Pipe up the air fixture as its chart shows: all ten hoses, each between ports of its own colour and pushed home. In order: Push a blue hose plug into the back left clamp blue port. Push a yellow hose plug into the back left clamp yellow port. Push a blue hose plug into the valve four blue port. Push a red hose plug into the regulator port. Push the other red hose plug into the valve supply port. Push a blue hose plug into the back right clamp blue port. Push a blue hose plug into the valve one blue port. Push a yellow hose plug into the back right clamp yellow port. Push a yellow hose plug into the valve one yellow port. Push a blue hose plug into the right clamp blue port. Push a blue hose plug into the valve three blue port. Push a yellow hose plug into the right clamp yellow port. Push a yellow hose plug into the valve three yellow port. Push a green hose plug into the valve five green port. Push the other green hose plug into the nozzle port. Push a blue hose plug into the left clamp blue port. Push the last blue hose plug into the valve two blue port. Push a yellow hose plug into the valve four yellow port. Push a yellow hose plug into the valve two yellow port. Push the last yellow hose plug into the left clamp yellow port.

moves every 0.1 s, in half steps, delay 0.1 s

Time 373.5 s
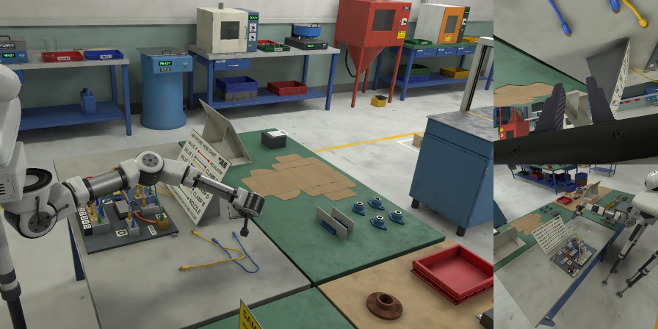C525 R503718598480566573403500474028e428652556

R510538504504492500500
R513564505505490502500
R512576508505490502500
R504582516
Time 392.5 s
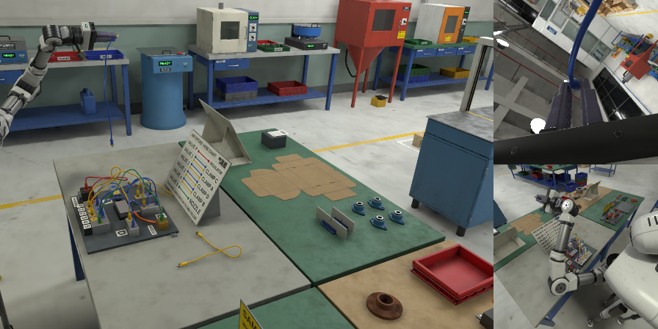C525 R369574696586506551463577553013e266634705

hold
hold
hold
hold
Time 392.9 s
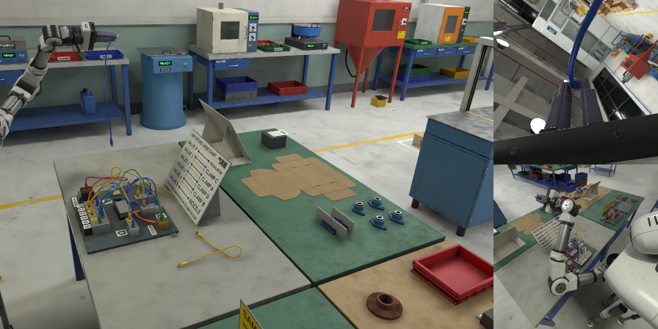C525 R369574696586506551463577553013e266634705

hold
hold
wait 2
R503504523496500502500
R505508548490500502500
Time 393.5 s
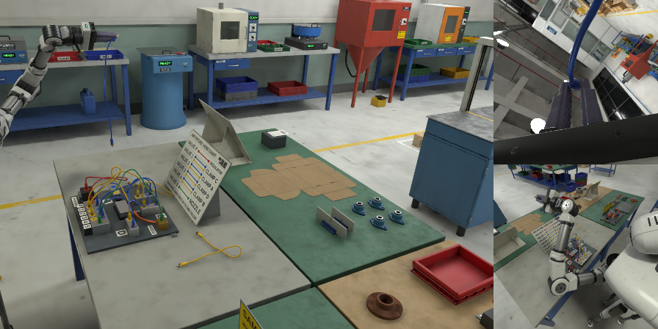C525 R369574699586507551463577552013e266634705

R506514578484500502500
R507518595480500504500
R506526604478498505500
R506532604477498503500
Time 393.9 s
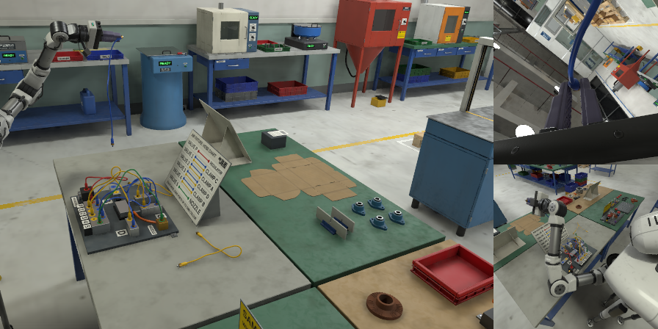C525 R370578715585515550461582542013e267639706

R505540602476496504500e502520504
R506544599474496504500e503514503
R506550597472494505500
R504556594470494506500
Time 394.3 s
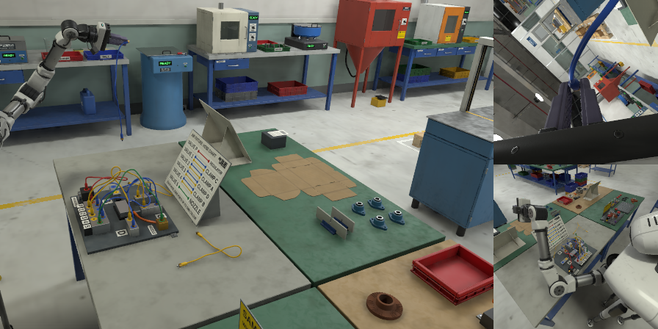C525 R372588738583528548457587523013e268643707

R503562592471492508500
R504564587469490509500
R500570584471488508500
R496576580471488508500
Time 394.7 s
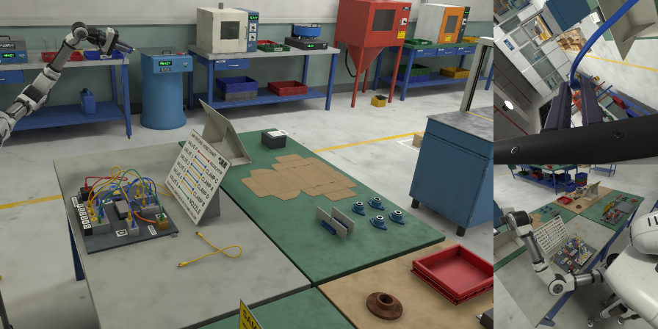C525 R372602756578543546452588501013e271645707

R496582575473486507500e509510501
R498584568473486507500
R498588564473484507500
R498592557471484508500
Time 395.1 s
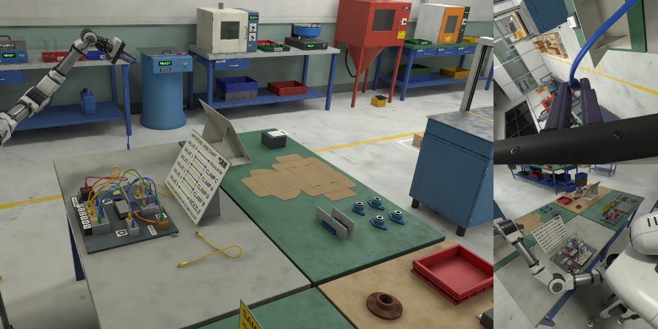C525 R371617768572553544449584482013e274648707

R498596546470480506500
R499592533469480504500
R498586516468480502500
R495580504468480500500e499526503
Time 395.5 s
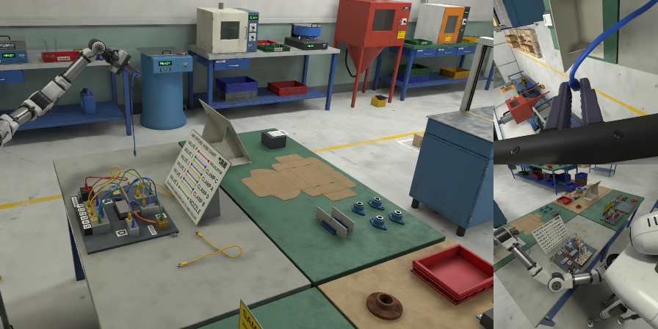C525 R371635776565565540451576457013e277654707

R497574493469478498500
R499570487468480496500
R504570483468482496500
R506566482467482494500
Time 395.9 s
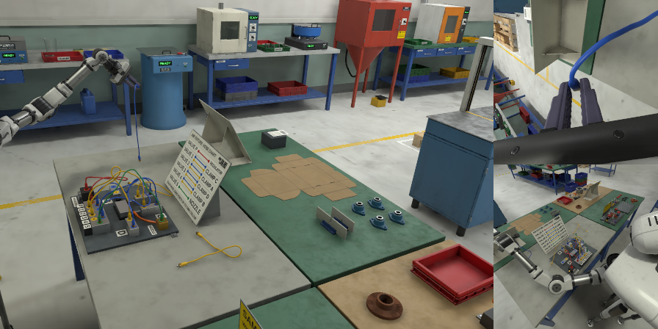C525 R371650773561571534460565435013e277661708

R507568480465482495500
R507570475465484495500
R508576462466488497500
R504580446466492497500e490558496
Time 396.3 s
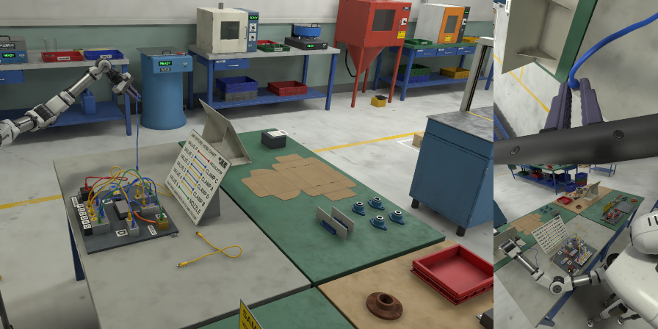C525 R372667767561576522472546416013e278670707

R497578430467500499500e480562493
R490572420470506501500
R487566410473512503500
R484564403476516504500
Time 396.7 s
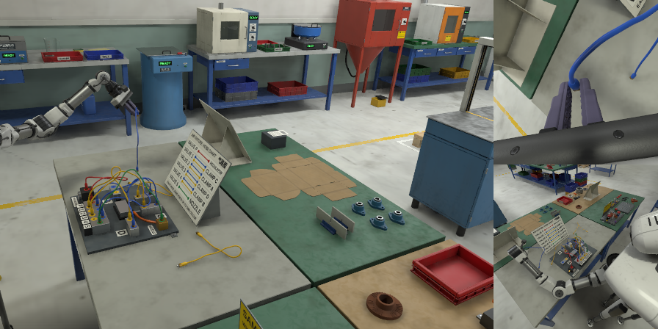C525 R371680753561579506469531410013e274683705

R480558400477518503500
R481550402480520504500
R484538420484518504500e486540486
R490526444489514505500
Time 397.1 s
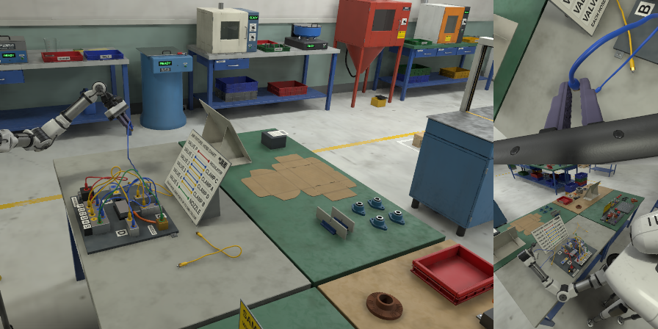C525 R368691732559580487457517411013e270695701

R495514472
hold
R499500498
hold
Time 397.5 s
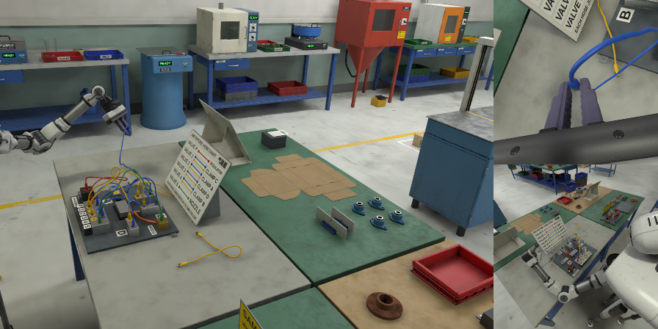C525 R367692730558580484455515412013e270697701

hold
hold
hold
hold
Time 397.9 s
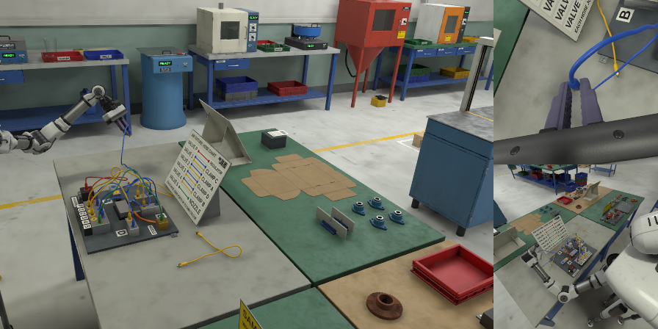C525 R367692730558580485455515412013e270697701

hold
hold
R485506485497504499500
R468514470494508500500
R450524452492512501500e463536485
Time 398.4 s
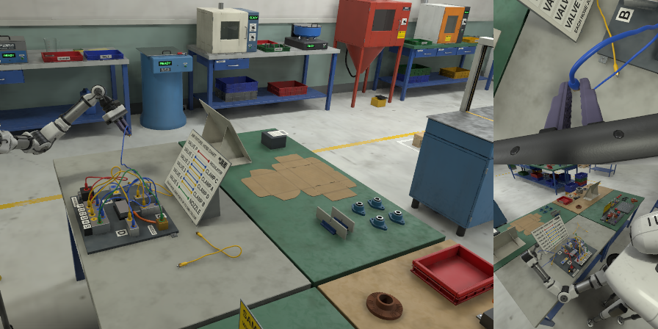C525 R364693727558580482453514413013e268700700

R442532439490514502500e444532486
R446542427488516503500e440536481
R454546420489516505500e440530481
R468550413489514505500e458536476
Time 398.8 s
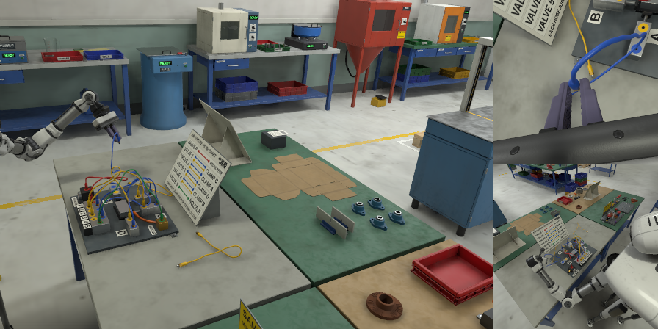C525 R355699715555579472446508416013e257707696

R480552411489512505500e474544469
R493554410491512504500e491552463
R502552410493510503500e499550461
R513554417494510502500e504548464
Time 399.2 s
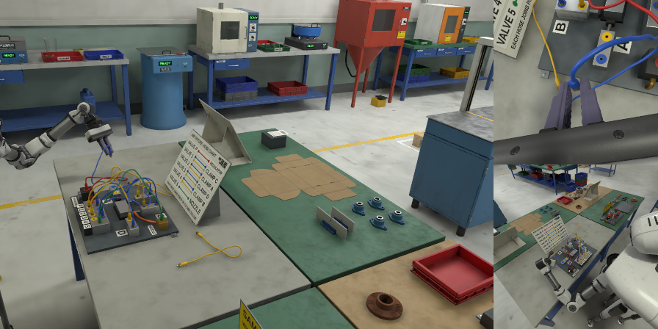C525 R352710697550578463439502421013e253716689

R521558424496510502500e509544464
R529568438498508501500e513540464
R530572453498506501500e511538463
R519566473e504532468
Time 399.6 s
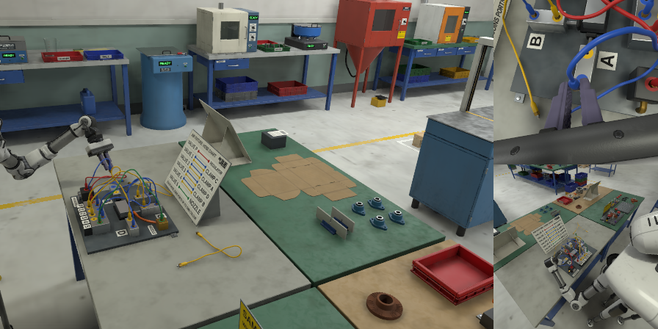C525 R357724682547578458434499425013e256725681

R506550489500502500500
R500528500
R500510500
hold
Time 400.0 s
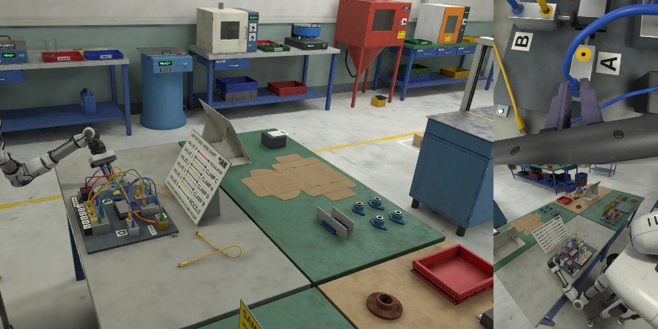C525 R358731681547578457433499426013e255728678

hold
hold
R499504503
R499508503
R501510502
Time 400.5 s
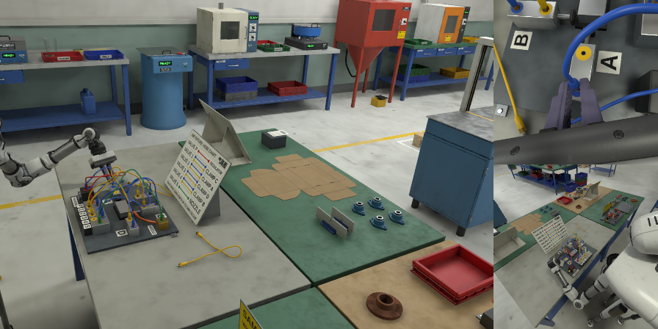C525 R358732681547578458433499426013e255728678

R502506499
hold
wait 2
R498502501
R498504501
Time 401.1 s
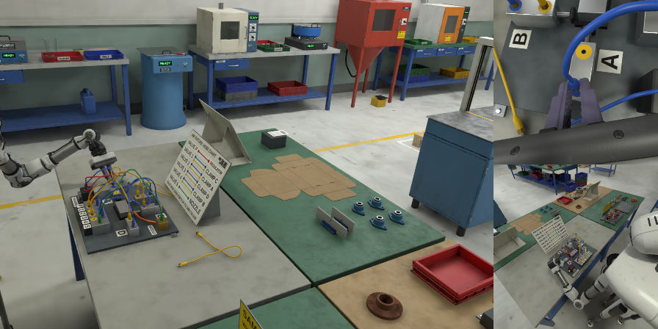C525 R358733681547578458433499425013e255729677

R499506503
R501508502
R501510502
R500510500
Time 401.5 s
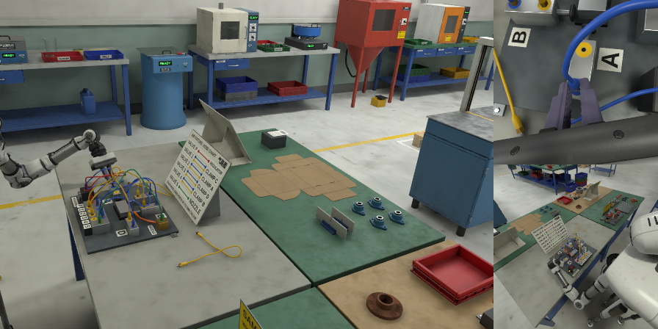C525 R358734681547578457433499425013e255729676

R500512500
R500514500
R500516500
R502518499
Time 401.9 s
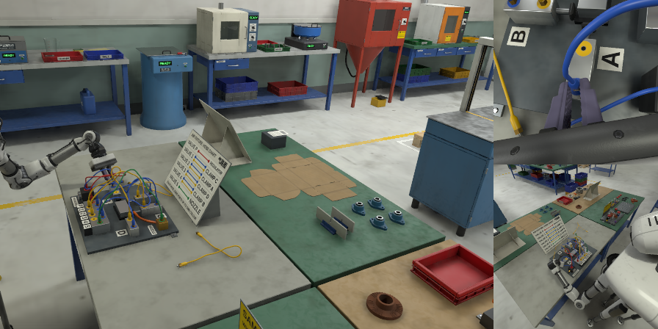C525 R358735681548577457433500425013e255730675

R500518500
R500518500
R500518500
R500520500
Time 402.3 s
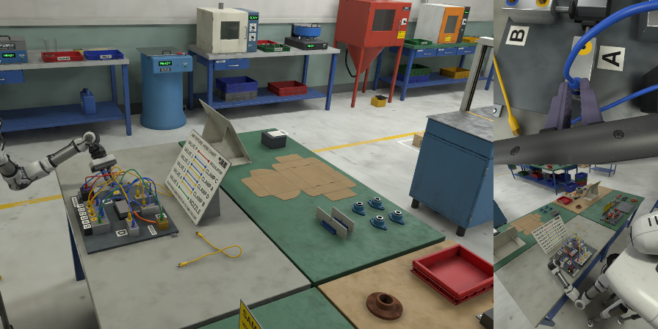C525 R358736681548576457433500425013e255731675

hold
hold
hold
hold
